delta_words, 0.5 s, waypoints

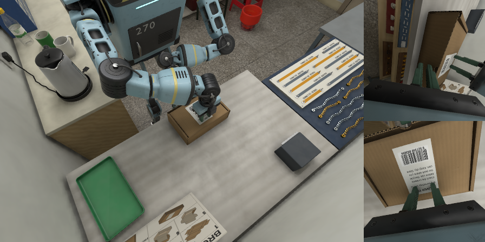R 85 729 406, 2 100 -3, 82 0 58, 32. L -5 764 528, 45 64 -63, 37 -77 -52, 10. Base. Camera 816, -2 88 47, 100 3 0

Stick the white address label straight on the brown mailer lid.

R left 25 down 3 away 33 tipaway 0 L right 6 down 4 near 8 tipaway 0 close 3 B500500500
